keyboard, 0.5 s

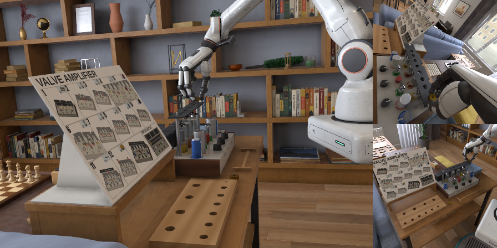R 29 182 1445, 1 100 -1, -91 1 -42, 16, tips 21 47 176, 34 84 178, 9 83 177, -15 61 79, -31 60 72. Base. Camera 1178, -1 20 98, 100 6 0

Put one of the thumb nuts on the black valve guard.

> d1 e31 x15
